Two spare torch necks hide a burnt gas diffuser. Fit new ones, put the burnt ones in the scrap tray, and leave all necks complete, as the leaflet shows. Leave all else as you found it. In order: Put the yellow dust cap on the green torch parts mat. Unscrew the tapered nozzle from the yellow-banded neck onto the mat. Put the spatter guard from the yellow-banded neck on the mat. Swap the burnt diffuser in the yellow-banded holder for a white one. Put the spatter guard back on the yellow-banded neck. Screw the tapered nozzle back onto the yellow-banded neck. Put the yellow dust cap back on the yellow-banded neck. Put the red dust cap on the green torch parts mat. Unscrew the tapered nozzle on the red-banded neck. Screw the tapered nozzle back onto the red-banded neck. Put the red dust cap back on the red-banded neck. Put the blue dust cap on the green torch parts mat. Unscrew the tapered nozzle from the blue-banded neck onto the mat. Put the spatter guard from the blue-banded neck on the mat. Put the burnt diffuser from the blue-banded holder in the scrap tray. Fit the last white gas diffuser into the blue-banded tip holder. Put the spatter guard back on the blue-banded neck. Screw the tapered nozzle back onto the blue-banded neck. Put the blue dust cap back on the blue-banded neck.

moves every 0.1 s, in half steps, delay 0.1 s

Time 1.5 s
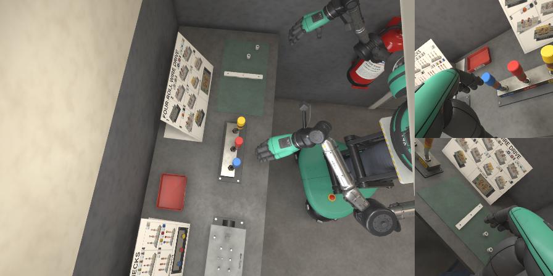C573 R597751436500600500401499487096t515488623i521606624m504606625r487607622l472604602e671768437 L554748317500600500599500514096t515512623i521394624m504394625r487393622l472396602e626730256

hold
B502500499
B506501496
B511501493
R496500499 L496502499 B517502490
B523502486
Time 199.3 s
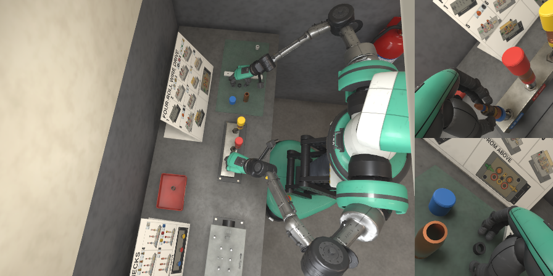C573 R531815419498600500401498514045t515516624i524578625m506576625r490541561l478540555e629735447 L521779309500600499589500454016t515470624i524439626m506439625r490459566l479460559e570690227

Rt499494500m501499500r500500502l501499503 Lt500496500i500500499m500500499
Rt499501500i500499500r500499503l501499503 Lt500497499i499503499m500502499
Rt500509500i500498499m500497499r500499502 Lt501489497i499506498m500505498r500500498l500500499
Rt501518499i499494499m500494499r500500499l500501499 Lt502483494i498511497m499510496r500500497l500500497
Rt502525497i499491499m499491498r500500497l501500497 Lt502482493i498511496m499510495
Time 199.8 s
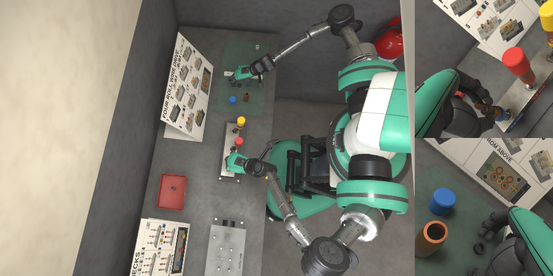C573 R531815419498600500401498514047t515513624i524575625m506574625r490540566l479539559e629735447 L521779309500600499589500454012t515467624i524440626m506441625r490459565l479460559e570690227

Rt502522496i499492499l501500497 Lt502482494i498512496m499510496r500500497
Rt499493501i501505500m500506501r500500502l500500502 Lm500509496r500500497l501499498
Ri501508501r500500502 Li498512496l501499498
Ri501507501 Lr500500497l500499498
Rt500492501r500500501
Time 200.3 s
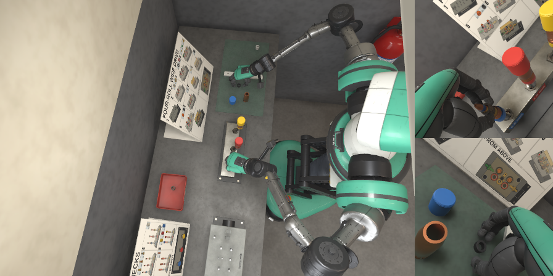C573 R531815419498600500401498514036t515523624i524574625m506574625r490540565l479539559e629735447 L521779309500600499589500454010t515466624i524441626m506442625r490459561l479460555e570690227

Rt500494501 Lr500499497l500500498
hold
Rt500495501 Lr500499498l500499498
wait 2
R502498501 L502496501t501482494r500499499l500500499
R502494501 L502492501e502510490
R500488500 L502488501
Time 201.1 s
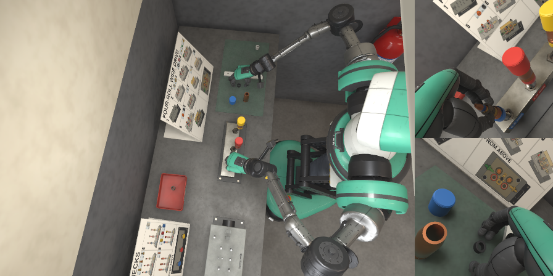C573 R531815419498600500401498514043t515518625i524575625m506576625r490540566l479539560e629735447 L521779309500600499589500454010t515466624i524441626m506442625r490458557l478458552e570690227

R499486497t500501499 L500486500t501485495i498510496m500507497e502512488
R499482497t500502499 L500482500t501488496m500507497
R500482500 L503484499i498509497m500506498
R499480502t500501500 L502480501
R500480500 L500480500
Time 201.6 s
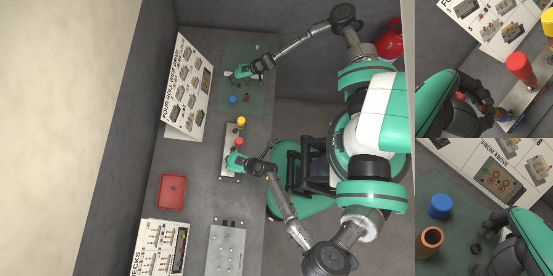C573 R531811419498600500401498514043t515517624i524575625m506576625r490540566l479539560e630734447 L521776309500600499589500454010t515467624i525442625m506442625r490458556l478459551e571691225

R500478500 L500478500t502487496m500507497
R500476500 L501474498
R500474500 L501474498
R501474498 L503474499m500506497
R501476498 L500474500
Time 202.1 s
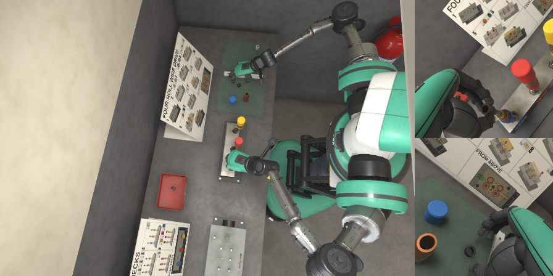C573 R531805419498600500401498514042t515518624i524575625m506576625r490540566l479539560e631732448 L521770309500600499589500453010t515467624i525441626m506443625r490458556l478459551e573689224

R501480498 L498478499
R500488500 L498486499
hold
hold
hold
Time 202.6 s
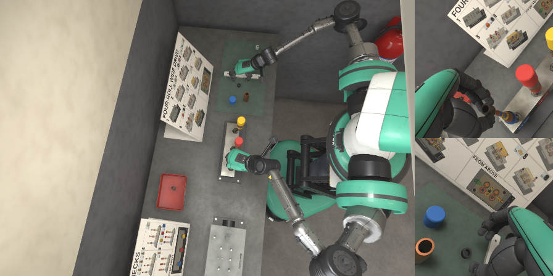C573 R531801419498600500401498514042t515518624i524575625m506576625r490540566l479539560e632731448 L521765309500600499589500454010t515467624i525441626m506443625r490458556l478459551e575688223

R503498508500502500500 L489496494500498500500i497510497
R506498513500504500500 L476492489
R508498518500504500500 L465488485500498500500
R509500521500504500500 L456490481500498500500
R513500528500506500500 L445494475500496500500
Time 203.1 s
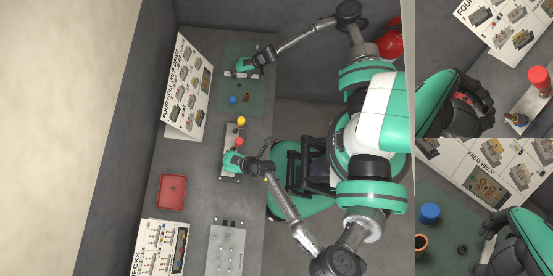C573 R532801422498600500401498516042t515518624i524575625m506576625r490540566l479539560e634731448 L516764307500600499589500455010t515467624i524441626m506443625r490458556l478459551e575688223

R516502532500508500500 L434502471
R518500532500510500500 L425512467502496501500t501485495i498511495
R519498535500510500500 L418520467502496501500t501484495
R519498541500510500500 L419524465500496500500t501482494i497512495m500507497
R521498546500512500500 L421526466499496502500
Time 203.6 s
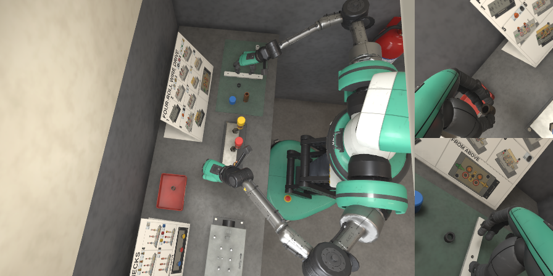C573 R537801432497600500403498525042t515518624i524575625m506576625r490540566l479539560e640727448 L495767298501600500591499458010t515467624i524442625m506443625r490458556l478459551e569693225

R524496550500512500500 L421528466499494502500
R525496552501512498500 L421528466
R526498557501514498500 L422530468501496503500
R525500559500516500500 L422532468501494503500
R527500559500516500500 L422536468
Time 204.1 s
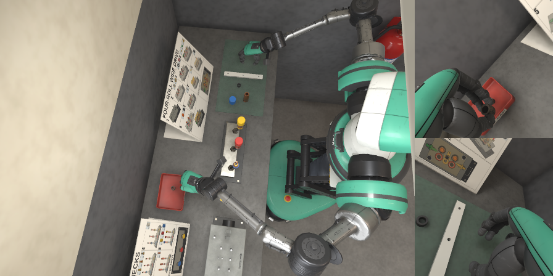C573 R543801444498600500406498535042t515518624i524575625m506576625r490540566l479539560e645724448 L476774290500600500592500461010t515467624i523441625m506443625r490458556l478459551e563699229

R527500559500514500500 L422534468499496502500
R526500557501514498500 L430534469499496502500e470536540
R524500550501514498500e516498497 L457520479501496503500
R516500532500508500500
hold
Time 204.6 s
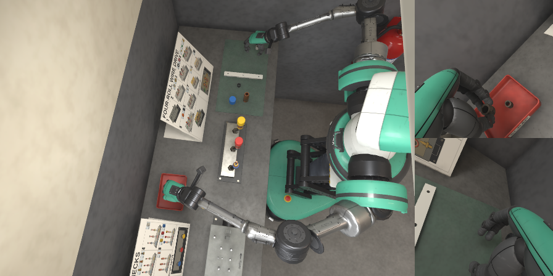C573 R549801459499600501412499547042t515518624i524575625m506576625r490540566l479539560e650720447 L460782283500600500594500465010t515467624i523441625m506443625r490458556l478459551e556709238

hold
hold
hold
hold
hold
hold
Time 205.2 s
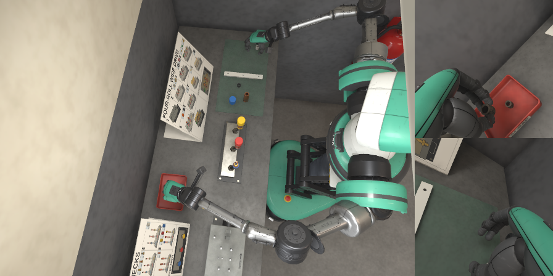C573 R549801459498600500412498547042t515518624i524575625m506576625r490540566l479539560e651721447 L460781283500600500594501465010t515467624i523441625m506443625r490458556l478459551e556709237

hold
R503502508500502500500 L495494496501500503500
R508502518500506500500 L489488494502500507500
R511502528500508500500 L485480490503500510500
R513500533501508498500 L483474487505500510500
R514500535501508498500 L480470486506500513500
R516500536500510500500 L480468486505500515500
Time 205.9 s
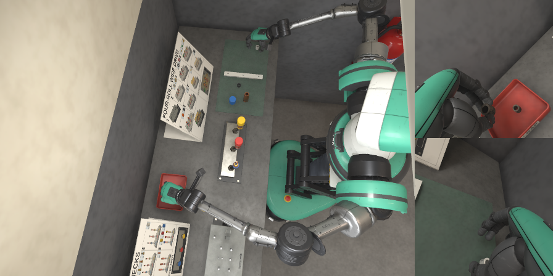C573 R551801464499600500414499551042t515518624i524575625m506576625r490540566l479539560e651720446 L457778281494600502593507465010t515467624i523441625m506443625r490458556l478459551e557709236

R517500534498510499500 L480470486505498515500
R517500530498508499500 L483474487504498512500
R512498526500506500500 L486480491503500510500t500482494
R508500518500506500500 L488484491502500507500
R505500510 L493490495
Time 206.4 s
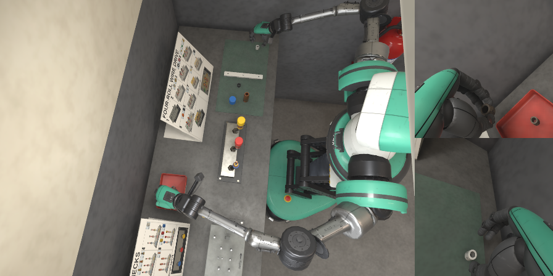C573 R555802473499600500418500558042t515518624i524575625m506576625r490540566l479539560e653719446 L452771278482598506592519466010t515467624i523441625m506443625r490458556l478459551e558708233

L499496497502500501500
R500498500
hold
hold
hold
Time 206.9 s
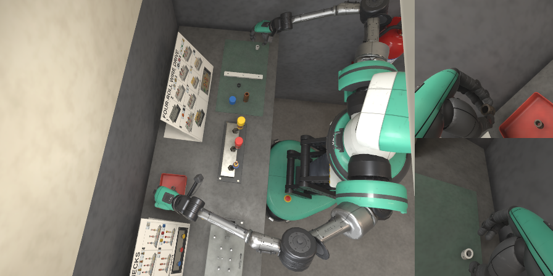C573 R556802474499600500419500559042t515518624i524575625m506576625r490540566l479539560e653719446 L451769277481598507592521466010t514467624i523441625m506443625r490458556l478459551e558709233

L500502500
R500498500 L500506500
Re504510500 L501510498e500504500
Re505514498 L501516498e499510497
R500498500e505516498 L500522500e497520497
Re508518497 L500526500e496526494
